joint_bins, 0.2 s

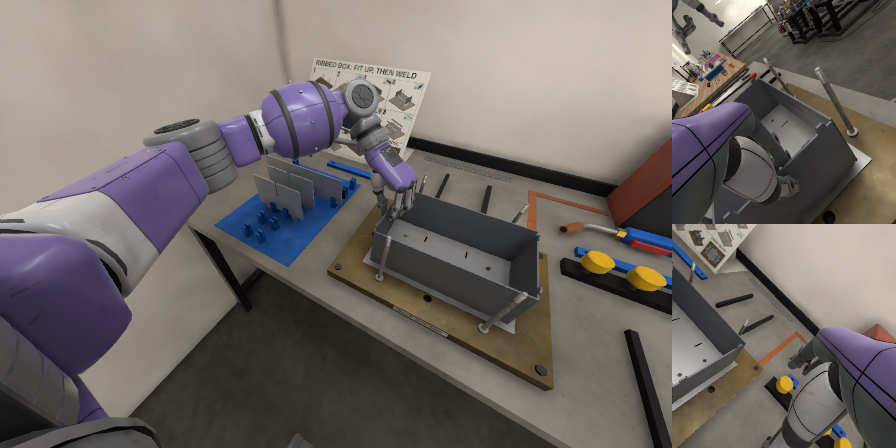R joints 106 67 -46 118 81 -88 29, 489 -251 251, 0 0 -100, 96 30 0, 72, tips 15 -12 123, 16 105 124, 6 44 74, -10 40 66. L joints 107 41 -72 74 119 -83 -75, 540 133 98, -2 -11 -99, 26 96 -11, 0, tips 16 -39 125, 21 -56 126, 4 -52 125, -12 -48 121. Torso joints 373. Base. Camera 173 42 432, 60 36 -71, 52 -85 0

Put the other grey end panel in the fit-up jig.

128 128 128 128 128 128 128 189 128 128 128 128 128 128 128 128 128 128 128 128 128 128 128 128 128 128 128 9 128 131 128 128 126 128 128 125 128 128 126 128 128 128 128 128
